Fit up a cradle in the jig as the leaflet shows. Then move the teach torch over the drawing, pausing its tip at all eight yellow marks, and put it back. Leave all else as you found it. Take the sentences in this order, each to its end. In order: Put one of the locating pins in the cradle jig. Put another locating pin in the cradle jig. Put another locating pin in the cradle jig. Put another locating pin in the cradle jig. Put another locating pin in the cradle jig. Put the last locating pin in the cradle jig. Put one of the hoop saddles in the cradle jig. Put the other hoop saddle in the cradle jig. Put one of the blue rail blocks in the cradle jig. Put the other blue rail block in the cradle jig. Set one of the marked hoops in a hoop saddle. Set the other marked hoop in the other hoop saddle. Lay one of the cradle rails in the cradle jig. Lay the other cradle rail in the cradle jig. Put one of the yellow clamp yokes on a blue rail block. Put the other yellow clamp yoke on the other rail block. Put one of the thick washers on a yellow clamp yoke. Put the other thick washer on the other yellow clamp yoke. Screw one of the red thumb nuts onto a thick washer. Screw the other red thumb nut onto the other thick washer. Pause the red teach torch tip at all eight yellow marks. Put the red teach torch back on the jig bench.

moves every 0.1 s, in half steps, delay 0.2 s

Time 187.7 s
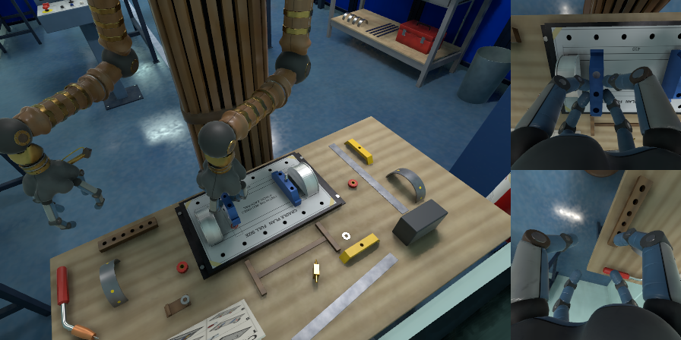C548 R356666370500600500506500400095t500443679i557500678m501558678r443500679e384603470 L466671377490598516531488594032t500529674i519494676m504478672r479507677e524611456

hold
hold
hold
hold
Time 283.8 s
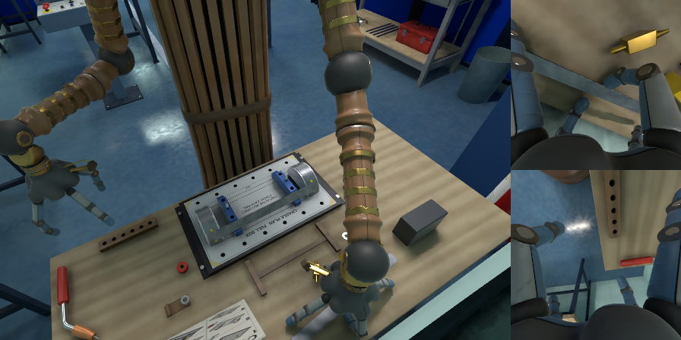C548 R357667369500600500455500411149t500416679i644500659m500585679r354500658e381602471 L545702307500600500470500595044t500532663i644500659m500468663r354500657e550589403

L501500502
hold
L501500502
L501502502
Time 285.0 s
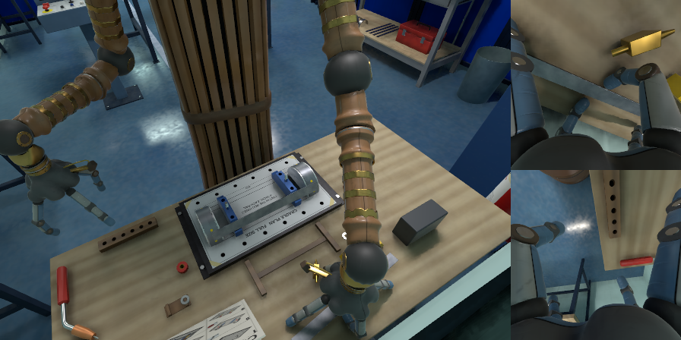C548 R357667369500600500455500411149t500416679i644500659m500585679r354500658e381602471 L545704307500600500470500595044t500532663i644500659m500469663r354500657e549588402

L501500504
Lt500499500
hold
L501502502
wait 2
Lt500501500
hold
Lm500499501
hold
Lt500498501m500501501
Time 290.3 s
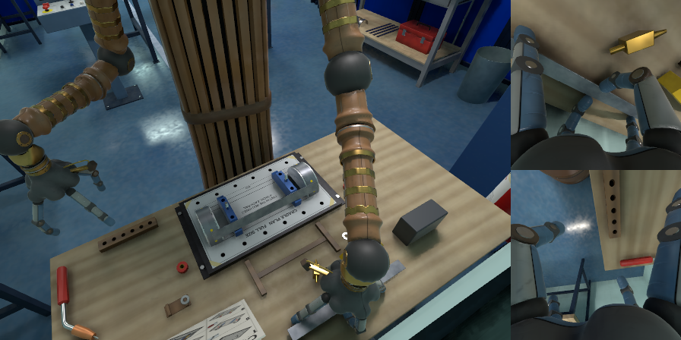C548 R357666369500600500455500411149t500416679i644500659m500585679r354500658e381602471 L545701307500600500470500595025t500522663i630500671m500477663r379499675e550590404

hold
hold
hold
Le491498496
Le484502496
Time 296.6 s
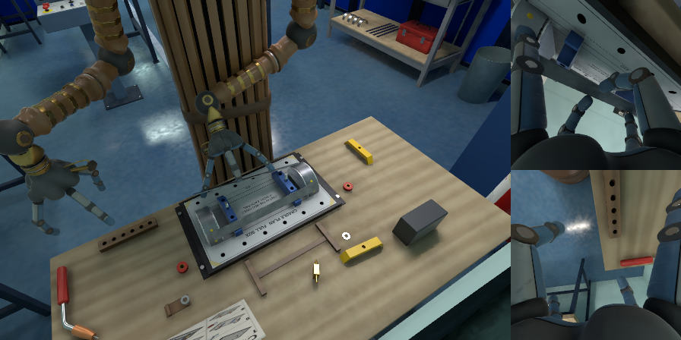C548 R357666369500600500455500411149t500416679i644500659m500585679r354500658e381602470 L476681400534567434486574566025t500521663i629502671m499477664r384500677e535605502

L505508497
L505508495
L505508495
L505508495
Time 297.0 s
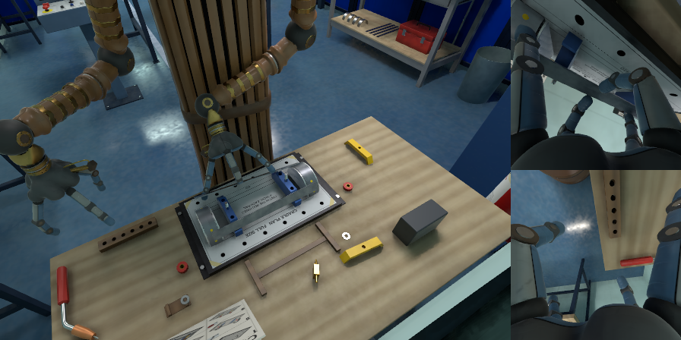C548 R357666369500600500455500411149t500416679i644500659m500585679r354500658e381602470 L476683399535567434486573567025t500521663i629502671m500477664r382498676e534606501

L505506495
L505506495
L505508497
L504508499
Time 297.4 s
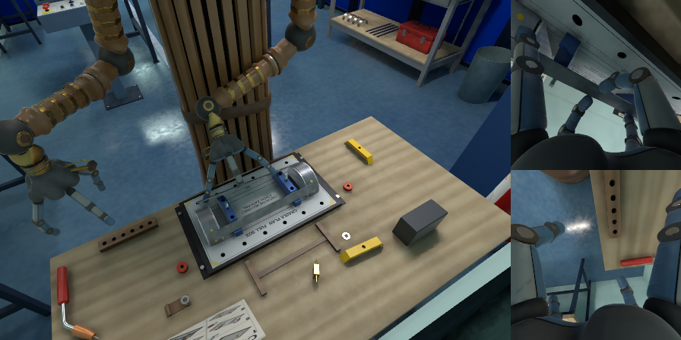C548 R357666369500600500455500411149t500416679i644500659m500585679r354500658e381602470 L477685398535567434486573567025t500522663i629501671m499477664r382497676e534606501

L502508499
L503508497500502502500
L503506497
L501498502t499483486m504521484
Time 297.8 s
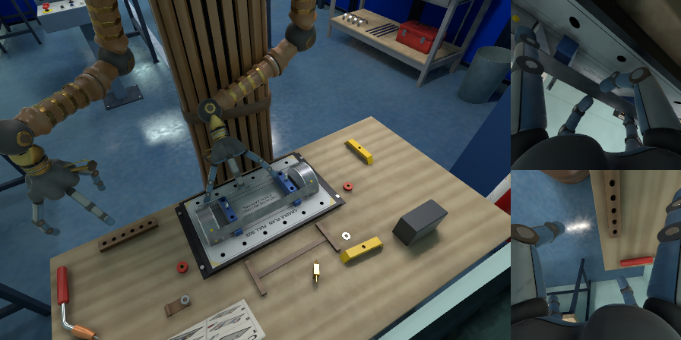C548 R357666369500600500455500411149t500416679i644500659m500585679r354500658e381602470 L477687397534567434486573566025t500523665i629501671m499479661r383499677e534606500

hold
Lt500482484m504519486
hold
hold
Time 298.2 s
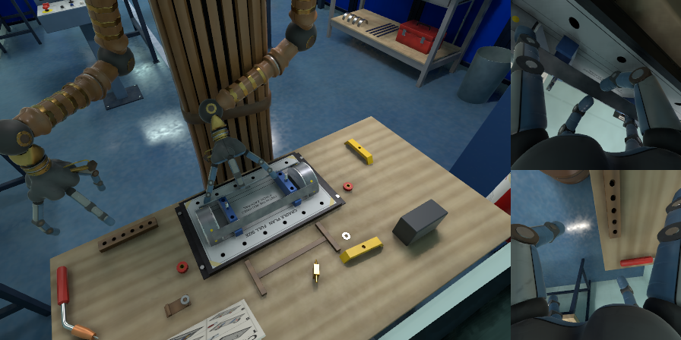C548 R357666369500600500455500411149t500416679i644500659m500585679r354500658e381602470 L477687397533567433486573566025t500524666i629501671m499480661r383499677e535606501

hold
L502500500t499483486m503517488
Lt500492494i500499500m502508495
Lt500501500i500501500m500501500r500501500
Li500501500m500499500r500501500
Lt500502500i500499500m500498500r500499500
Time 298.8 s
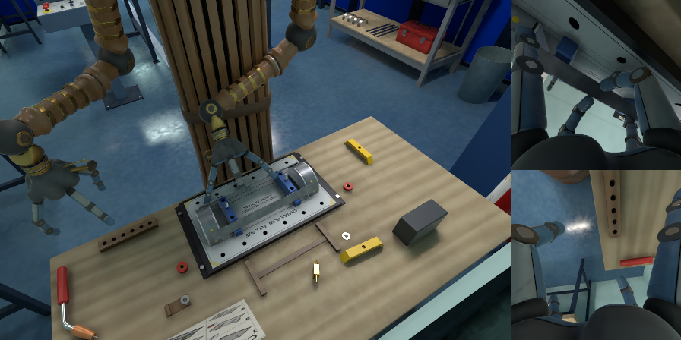C548 R357666369500600500455500411149t500416679i644500659m500585679r354500658e381602470 L477687397533567433486573566025t500524666i629501671m499480661r383499677e535606501

L502498500t500502499i500499500m500496500r500499500
Lt500503499m500495500
Lt500504497i508500494m500494501r486501492
Lt500503496i512499490m500495502r483501490
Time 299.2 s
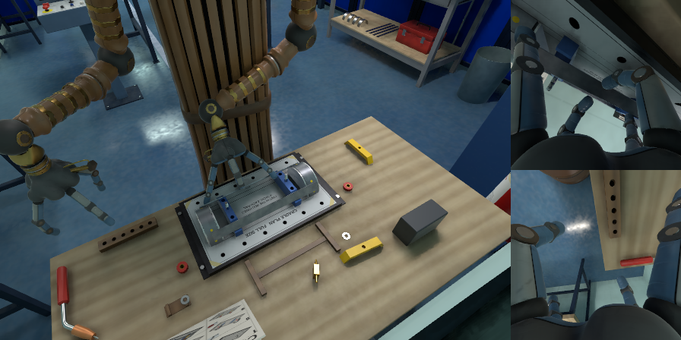C548 R357666369500600500455500411149t500416679i644500659m500585679r354500658e381602470 L477687397533567433486573566033t500529666i629501671m499477660r383499677e535606501

Lt500501496i511499492m501496502r481501488
Lt500498498i507499495r486500490
L498490508t500498500i509500492r489500492
L494476515t500498501r492500494
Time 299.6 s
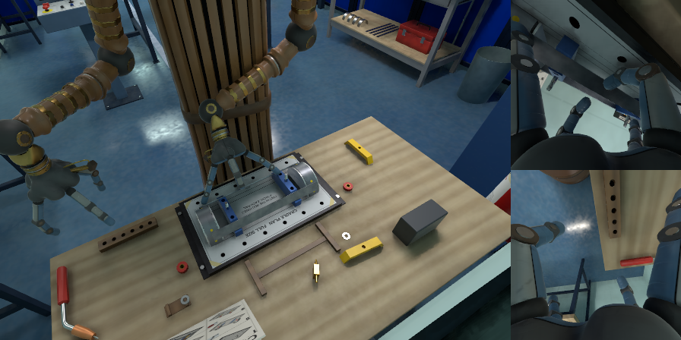C548 R357666369500600500455500411149t500416679i644500659m500585679r354500658e381602470 L477687397533567433486573566040t500531662i639500663m500471662r363500664e535606501

L493468521r495500496
L493466523i503500497
L496476518
hold
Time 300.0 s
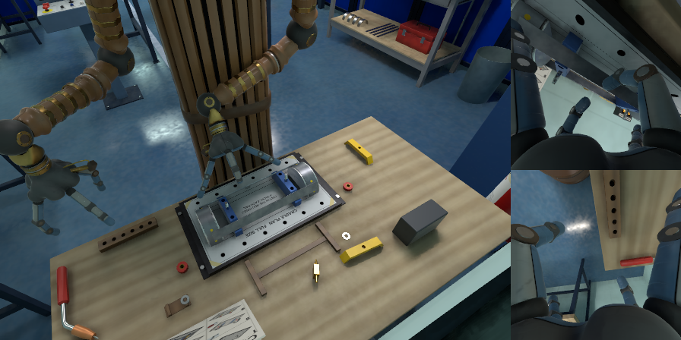C548 R357667369500600500455500411149t500416679i644500659m500585679r354500658e381602470 L476681401533567433486573567039t500529663i641500662m500471662r355500658e536605504

Li506500494
hold
L501500502
L495492513e506502491
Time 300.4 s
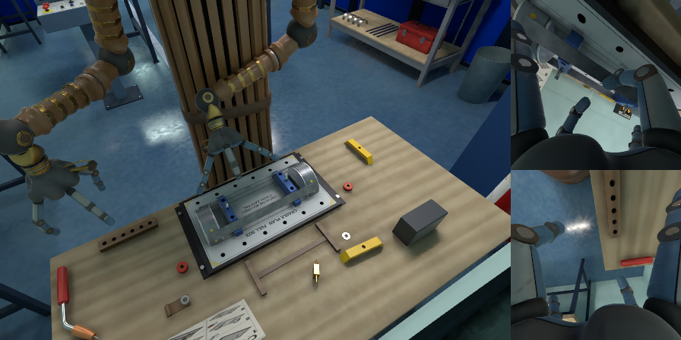C548 R357666369500600500455500411149t500416679i644500659m500585679r354500658e381602470 L475680402533567433486573566039t500529663i640500663m500471662r354500658e536604504

L488482526e514504485
L485478529e517506479
L487480528e516508475
L492486519e509506479
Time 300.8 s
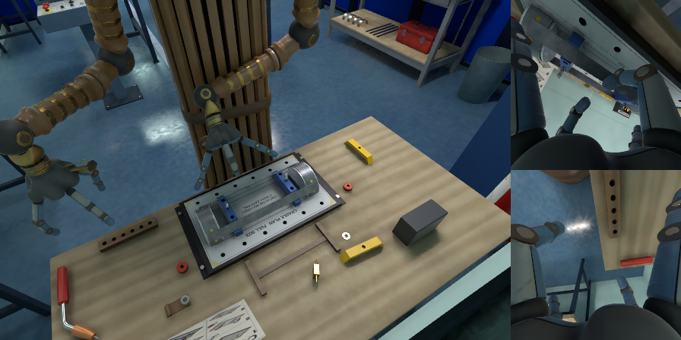C548 R357666369500600500455500411149t500416679i644500659m500585679r354500658e381602470 L473677405533567433486573566039t500529663i640500663m500471662r354500658e537605503

hold
hold
L502500500
hold
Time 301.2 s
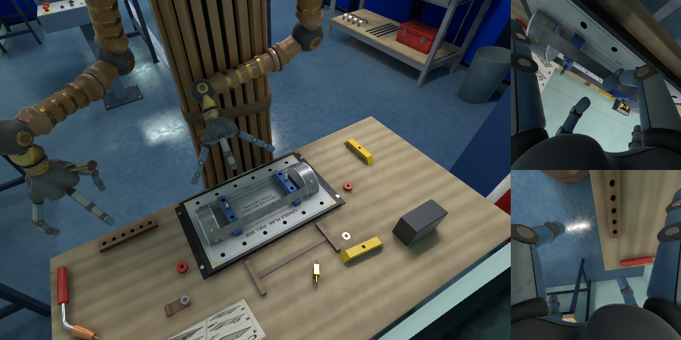C548 R357666369500600500455500411149t500416679i644500659m500585679r354500658e381602470 L471675408533567433486573566039t500529663i640500663m500471662r354500658e540606499

Lt500505504i503500497m500494505r502500502
Lt500522513i494500504m500476514r512500509
Lt500554519i482500511m500450519r525500517
Lt500566511i476500512m500434511r530500517
Lt500552501i483500508r523500512
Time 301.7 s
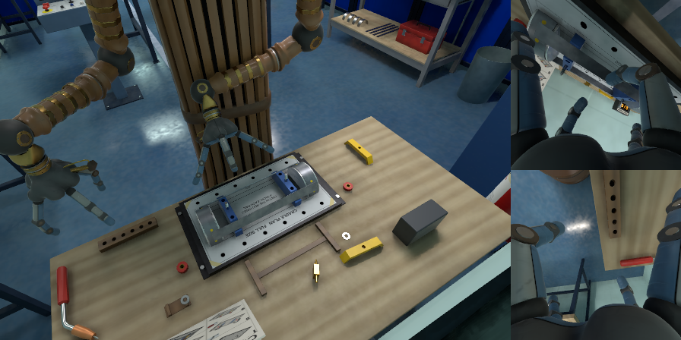C548 R357666369500600500455500411149t500416679i644500659m500585679r354500658e381602470 L471675408533567433486573566070t500545674i633500668m500455674r362500664e540606499

Lt500527496i489500503m500468496
hold
Lr502500500
L502498500t500498500i499500500m500499499r502500500
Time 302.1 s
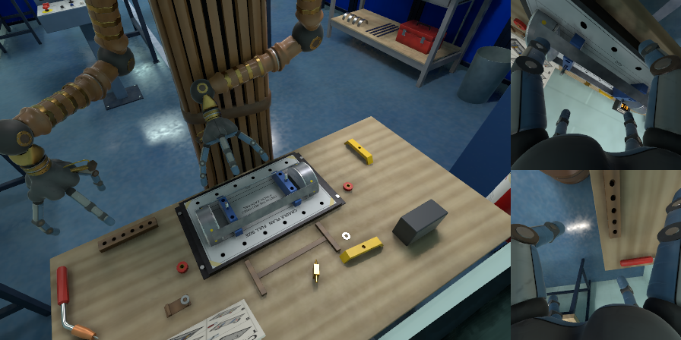C548 R357666369500600500455500411149t500416679i644500659m500585679r354500658e381602470 L471675408533567433486573566195t500608680i610500679m500394680r389500679e540606499

L506480499499494506500t500489500i494500500m500506500r507500500
L513452497499488514500t500488500i489500500m500512500r512500500
L533436481501478523500t500491499i490500499m500511499r511500499
L560432461501470531500t500494499i491500499m500510499r510500499
